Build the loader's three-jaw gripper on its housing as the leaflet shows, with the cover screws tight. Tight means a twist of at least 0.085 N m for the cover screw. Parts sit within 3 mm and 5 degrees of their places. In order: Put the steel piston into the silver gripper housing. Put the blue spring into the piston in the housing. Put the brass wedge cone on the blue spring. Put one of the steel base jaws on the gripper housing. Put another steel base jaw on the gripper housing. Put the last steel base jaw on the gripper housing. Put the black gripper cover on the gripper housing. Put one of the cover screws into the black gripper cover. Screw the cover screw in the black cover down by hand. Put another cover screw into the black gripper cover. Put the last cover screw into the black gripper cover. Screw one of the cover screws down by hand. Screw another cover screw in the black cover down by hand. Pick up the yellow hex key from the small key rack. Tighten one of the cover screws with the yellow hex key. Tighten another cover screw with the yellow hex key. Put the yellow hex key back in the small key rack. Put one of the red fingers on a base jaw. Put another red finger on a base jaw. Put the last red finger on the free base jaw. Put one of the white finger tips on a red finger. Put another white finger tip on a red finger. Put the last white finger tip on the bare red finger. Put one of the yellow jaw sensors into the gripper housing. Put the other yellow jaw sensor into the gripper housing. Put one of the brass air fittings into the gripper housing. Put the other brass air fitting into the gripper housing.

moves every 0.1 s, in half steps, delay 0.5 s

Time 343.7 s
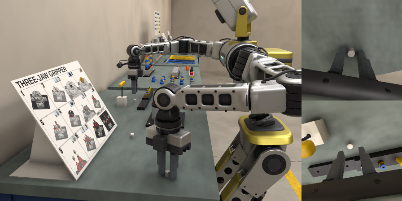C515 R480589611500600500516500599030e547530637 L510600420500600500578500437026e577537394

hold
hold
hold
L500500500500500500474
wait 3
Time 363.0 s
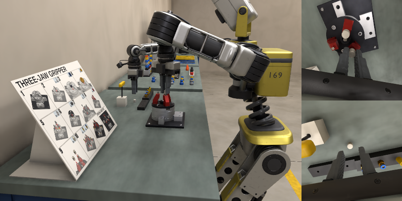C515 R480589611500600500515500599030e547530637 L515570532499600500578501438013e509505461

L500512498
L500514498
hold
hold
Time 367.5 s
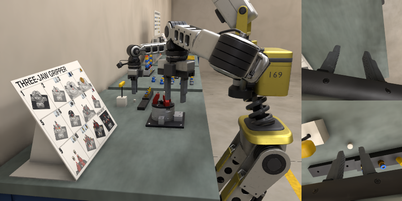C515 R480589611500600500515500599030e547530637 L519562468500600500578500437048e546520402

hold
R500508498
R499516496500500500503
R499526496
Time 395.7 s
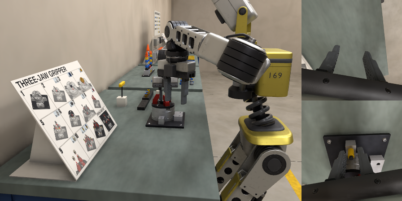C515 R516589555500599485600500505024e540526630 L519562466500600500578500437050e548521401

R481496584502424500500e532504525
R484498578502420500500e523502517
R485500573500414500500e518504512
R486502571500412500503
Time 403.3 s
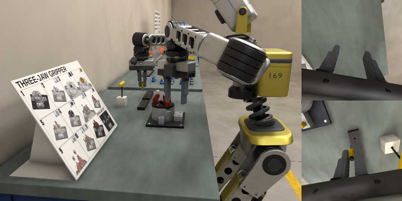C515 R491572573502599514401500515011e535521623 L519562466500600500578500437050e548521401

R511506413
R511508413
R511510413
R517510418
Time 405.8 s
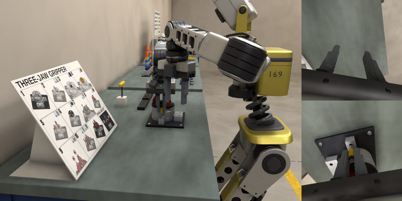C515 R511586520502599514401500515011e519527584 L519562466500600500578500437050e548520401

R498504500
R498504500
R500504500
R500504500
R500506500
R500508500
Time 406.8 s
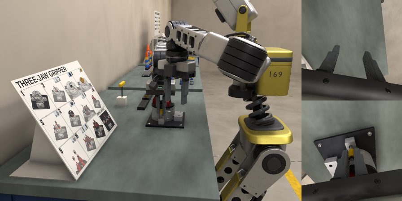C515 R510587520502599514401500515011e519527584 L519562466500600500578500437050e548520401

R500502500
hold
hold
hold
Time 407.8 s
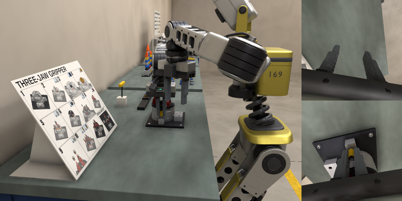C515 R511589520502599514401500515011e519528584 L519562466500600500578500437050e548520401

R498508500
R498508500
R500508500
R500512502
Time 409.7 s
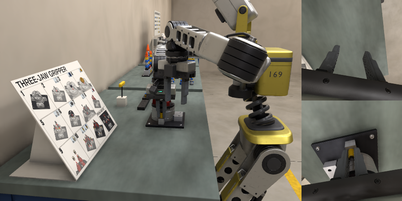C515 R511591520502599513401500515011e519529584 L519562466500600500578500437050e548520401

R498498500500500500515
R498498500500500500513
hold
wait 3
R500482500
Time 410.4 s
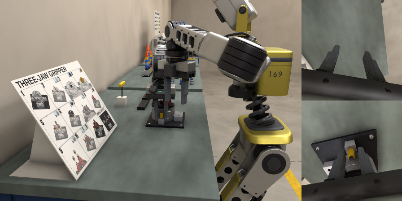C515 R510591520502599513401500515024e519529584 L519562466500600500578500437050e548520401

R496460497
R485440493500498500500
R473432494500494500505
R451442502500484500500
R432458515500474500500
R430470533500468500500
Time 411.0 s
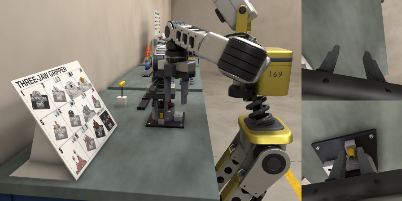C515 R510588520502599514401500515024e519527584 L519562466500600500578500437050e548520401

R441480549500464500500
R461490570502460502500
R479496584502458502503
R486498589500458500500
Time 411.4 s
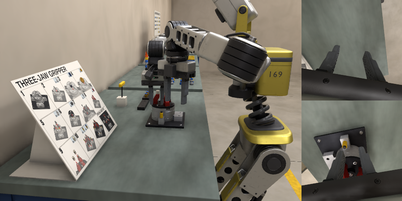C515 R504577519501599514400500509029e520522582 L519562466500600500578500437050e548520401

R486498589500460500496
R487500585500460500500
R491502586500460500500
R497506587500460498500
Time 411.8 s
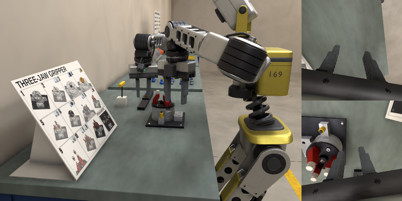C515 R491572532497599514402500479030e521520593 L519562466500600500578500437050e548520401

R503510586502462498500
R507512585502462500500
R509516586500464500500
R509516587500466500500
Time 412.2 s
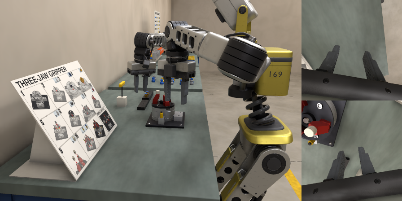C515 R488572551492599512413499450028e527521610 L519562466500600500578500437050e548520401

R507516585500466500500
R508514583500464498500
R508514583500464498500
R510514582502464500500
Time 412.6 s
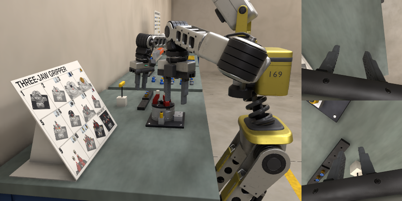C515 R489574570490599510431500427028e537524626 L519562466500600500578500437050e548520401

R510514582502466500505
R510518582500468500500
R511522578500470500497
R508526561500478500500
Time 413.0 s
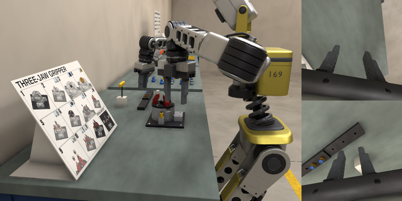C515 R491577588488599506453500412028e549527638 L519562466500600500578500437050e548520401

R504526540500486500500
R502518519
hold
hold
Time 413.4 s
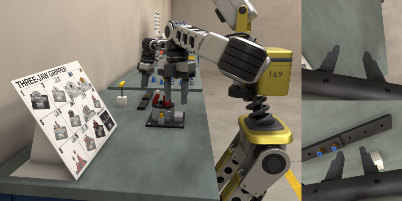C515 R493581606486599503476500403032e561530646 L519562466500600500578500437050e548520401

hold
hold
R500504500
R502512500500500500503
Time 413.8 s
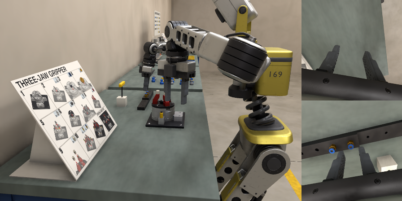C515 R494585614486599502485500401030e565531647 L519562466500600500578500437050e548520401

R502522500
R502526500500500500493
R500528500e500502502
R500526500
R500522500
R500518500
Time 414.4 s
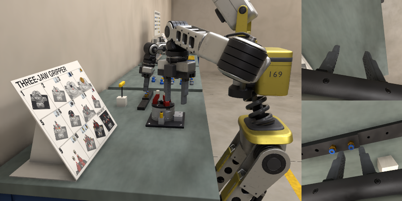C515 R494587614486599502485500401033e565532647 L519562466500600500578500437050e548520401

hold
R500502500
hold
hold
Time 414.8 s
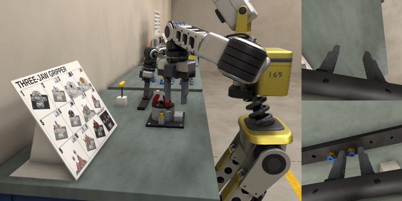C515 R494592614486599502485500401026e565533647 L519562466500600500578500437050e548521401

R500500500500500500474
hold
hold
hold
hold
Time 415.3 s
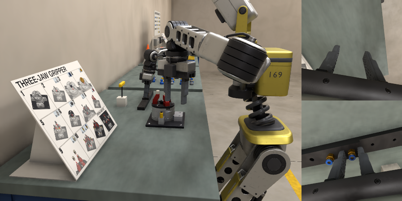C515 R494594614486599502485500401026e565534647 L519562466500600500578500437050e548520401

hold
R502494498
R502488498
R500482498
R500478498
R500478498
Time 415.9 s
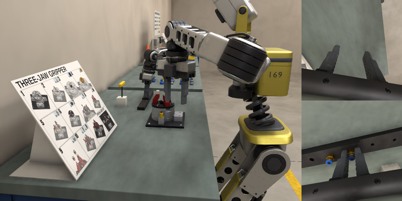C515 R494594614486599502485500401014e565534647 L519562466500600500578500437050e548521401

R500484500
hold
hold
hold
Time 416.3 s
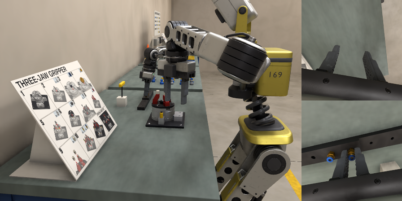C515 R494591613486599502485500401014e565533647 L519562466500600500578500437050e548521401

R500482500
R502462498
R515452485
R531454467
R542468451
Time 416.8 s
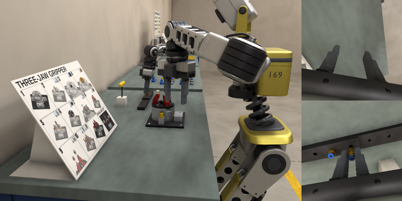C515 R494589613486599502485500401014e565532647 L519562466500600500578500437050e548521401

R549486440
R553496437
R555496438e498490498
R555498438
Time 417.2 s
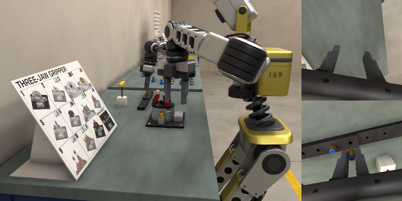C515 R497581611486599502485500401014e566530648 L519562466500600500578500437050e548521401

R553498437
R553496437
R556496436
R556498436
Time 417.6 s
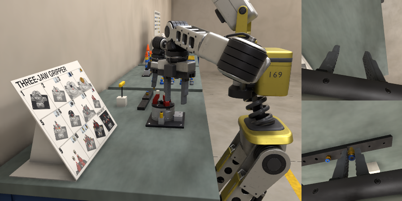C515 R508578598486599502485500401014e566528648 L519562466500600500578500437050e548521401

R552498433
R541500429
R530502424
R522502419
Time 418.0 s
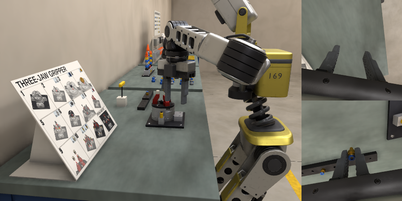C515 R518577587486599502485500401014e564527646 L519562466500600500578500437050e548521401

R517500416e419478425
R513500415
R509502416
R500508418
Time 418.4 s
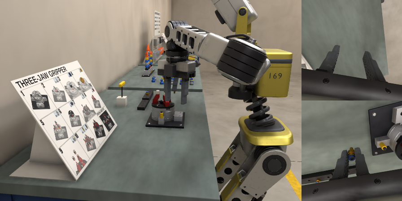C515 R530577570486599502485500401014e549524638 L519562466500600500578500437050e548521401

R492512419
R485520422
R484526429
R485532452
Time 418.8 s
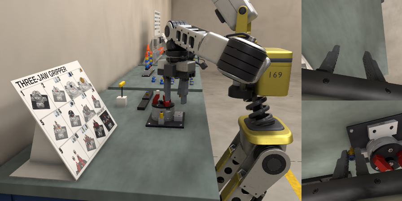C515 R533577554486599503485500401014e536521625 L519562466500600500578500437050e548520401

R491532476
R496520491
hold
hold
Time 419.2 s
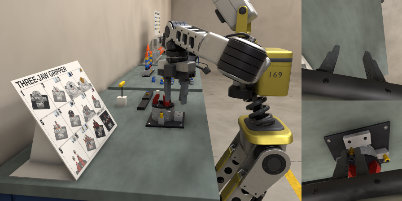C515 R531581534486599502485500401014e523522602 L519562466500600500578500437050e548521401

hold
R500504500
R500506500
R498508500
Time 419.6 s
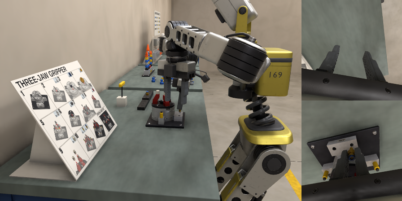C515 R530586529486599502485500401014e522525598 L519562466500600500578500437050e548521401

R498510500
R498510500
R500510500
R500508500
R500506500
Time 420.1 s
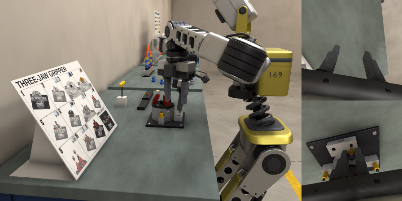C515 R530587529486599502485500401014e522526598 L519562466500600500578500437050e548521401

hold
hold
hold
R500502500
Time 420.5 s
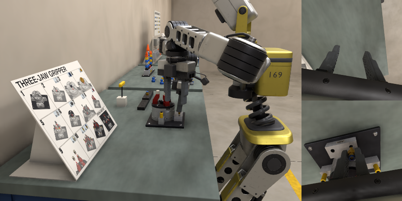C515 R529589529486599502485500401014e522527598 L519562466500600500578500437050e548521401

hold
R502504500
R502506500
R500506500
R500506500
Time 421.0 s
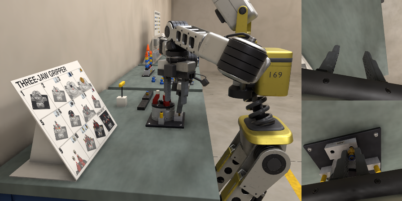C515 R529590529486599502485500401014e522527598 L519562466500600500578500437050e548521401

R500504500
R500504500
R500504500
hold
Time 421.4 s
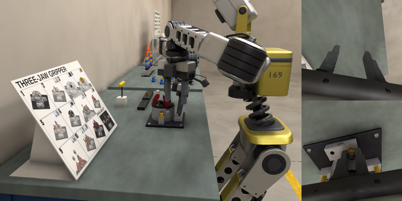C515 R529591529486599502485500401014e522528598 L519562466500600500578500437050e548521401

R500502500
hold
hold
hold
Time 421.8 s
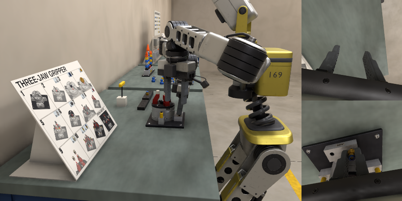C515 R529592529486599502485500401014e522528598 L519562466500600500578500437050e548521401

R500500498
R500502498
R500504500
R500506500
R500506500
R500506500
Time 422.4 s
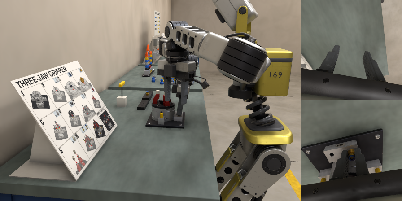C515 R529592529486599502485500401014e522528598 L519562466500600500578500437050e548521401

R500508500
R502510500
hold
R500512500
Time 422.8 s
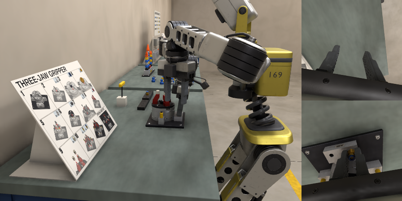C515 R529593529486599502485500401014e522529598 L519562466500600500578500437050e548521401

hold
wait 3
R500510500
R500506500
R500502500
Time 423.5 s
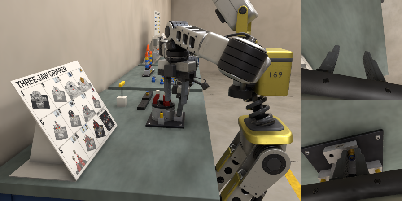C515 R529593529486599502485500401014e522529598 L519562466500600500578500437050e548521401

R500500500
R500498502
R500496500
R500494500
hold
hold
R500496500
R500498500500500500514
R500498500500500500512
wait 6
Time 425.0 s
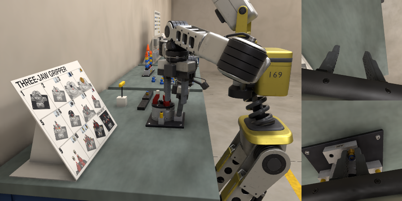C515 R529593529486599502485500401014e522529598 L519562466500600500578500437050e548521401

hold
hold
R502502500
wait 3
R502480498
R505460503
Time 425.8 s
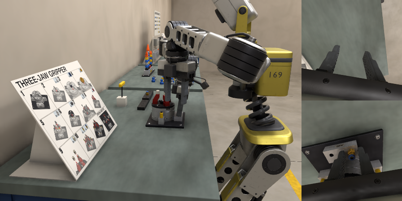C515 R529593529486599502485500401026e522529598 L519562466500600500578500437050e548521401

R511444516e509460516
R516440534500500500504
R517456558
R519478579
R515488587
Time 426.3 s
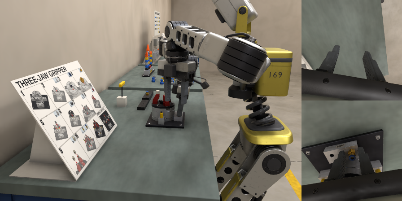C515 R530590529486599502485500401026e522527598 L519562466500600500578500437050e548521401

R509492587
R497496587
R486498589502500498503
R482500590
